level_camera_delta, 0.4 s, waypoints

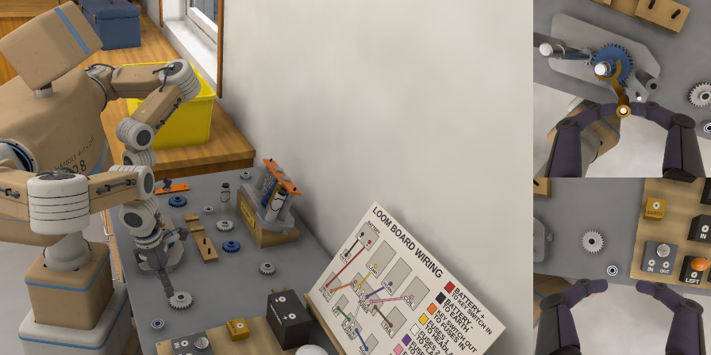R -184 843 889, 17 98 9, 47 0 -88, 36, tips 0 -27 130, 0 26 131. L -283 886 1169, 2 100 7, 69 3 -72, 11, tips 0 16 130, 0 -12 130. Base. Camera 1865, 3 51 86, 100 -7 0

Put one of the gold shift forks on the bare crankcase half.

R500500500500500500501t500500500i500500500 L500536500500500500489t500487493i500522483 B500500500
